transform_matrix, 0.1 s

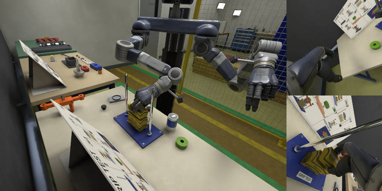R 521 -16 121, -3 -51 -86, 90 -39 20, 45, tips 16 15 124, 24 75 125, 7 76 125, -10 42 56, -22 41 51. L 472 422 252, 29 15 -94, -92 31 -23, 73, tips 15 -3 125, 24 -90 125, 6 -91 125, -10 -40 66, -22 -39 60. Base. Camera 1007 198 517, -80 -31 -51, -39 92 5
right matrix: 0.437 0.899 -0.028 0.521 0.766 -0.388 -0.512 -0.016 -0.471 0.203 -0.858 0.121; gripper: 0.045; thumb: 0.016 0.015 0.124; index: 0.024 0.075 0.125; middle: 0.007 0.076 0.125; ring: -0.010 0.042 0.056; little: -0.022 0.041 0.051
left matrix: -0.256 -0.922 0.289 0.472 -0.939 0.309 0.153 0.422 -0.230 -0.233 -0.945 0.252; gripper: 0.073; thumb: 0.015 -0.003 0.125; index: 0.024 -0.090 0.125; middle: 0.006 -0.091 0.125; ring: -0.010 -0.040 0.066; little: -0.022 -0.039 0.060
base: 0.000 0.000 0.000

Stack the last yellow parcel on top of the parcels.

right matrix: 0.425 0.905 -0.033 0.521 0.773 -0.381 -0.508 -0.017 -0.472 0.190 -0.861 0.120; gripper: 0.030; thumb: 0.017 0.040 0.119; index: 0.023 0.063 0.123; middle: 0.006 0.064 0.122; ring: -0.011 0.043 0.056; little: -0.021 0.041 0.051
left gripper: 0.072; index: 0.024 -0.091 0.125; little: -0.021 -0.039 0.060
